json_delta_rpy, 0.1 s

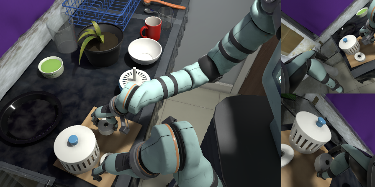R 482 -135 71, 0 0 -100, 97 -26 0, 51, tips 13 8 105, 18 71 106, 4 71 106. L 395 89 242, 0 0 -100, -100 0 0, 81, tips 13 10 103, 18 -89 104, 3 -89 105. Base. Camera 341 273 768, 4 -62 -78, -100 -5 0

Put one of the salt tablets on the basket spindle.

{"right": {"position": {"x": -0.7, "y": -2.1, "z": 13.0}, "grip": 0.45}}
